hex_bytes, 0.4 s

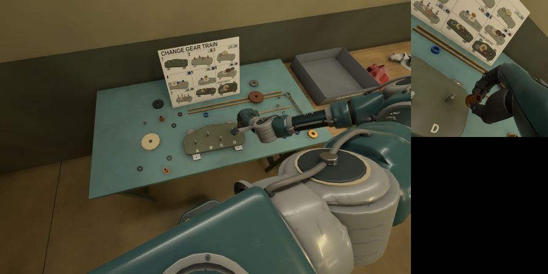R 169 650 391, -3 99 15, -15 -15 98, 10, tips 15 34 123, 23 60 125, 7 60 124, -10 42 56, -22 42 51. Base. Camera 1615, 0 90 44, 100 0 0

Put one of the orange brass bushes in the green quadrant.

82881780C7F87FA805FFF800800800800800800800800800800800800800800800800800800
